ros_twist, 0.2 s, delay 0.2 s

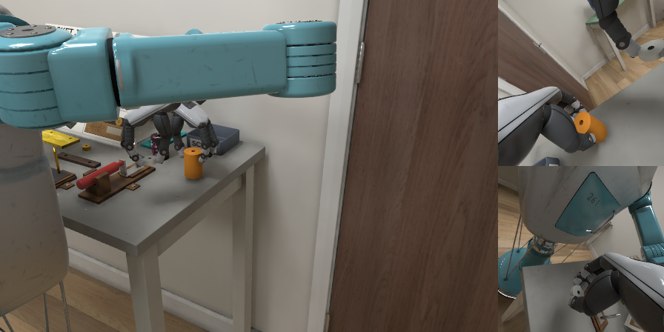R 358 -132 913, 0 1 -100, -57 82 1, 19, tips 14 29 124, 24 63 125, 6 64 125. L 507 -125 859, 0 0 -100, -17 99 0, 35, tips 15 -23 124, 24 -73 125, 6 -72 125. Base. Camera -216 -665 1277, 78 43 -45, 49 -87 1

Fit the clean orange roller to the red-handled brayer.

right_twist: {linear: {x: 0.000, y: 0.000, z: 0.000}, angular: {x: 0.00, y: 0.00, z: 0.00}}
right_gripper: {position: 0.004}
right_thumb: {thumb_x: 0.000, thumb_y: 0.000, thumb_z: 0.000}
right_index: {index_x: 0.000, index_y: 0.000, index_z: 0.000}
right_middle: {middle_x: 0.000, middle_y: 0.000, middle_z: 0.000}
left_twist: {linear: {x: 0.000, y: 0.002, z: 0.142}, angular: {x: 0.04, y: 0.01, z: 0.00}}
left_gripper: {position: 0.020}
left_thumb: {thumb_x: 0.000, thumb_y: 0.000, thumb_z: 0.000}
left_index: {index_x: 0.000, index_y: 0.000, index_z: 0.000}
left_middle: {middle_x: 0.000, middle_y: 0.000, middle_z: 0.000}
cmd_vel: {linear: {x: 0.000, y: 0.000}, angular: {z: 0.00}}
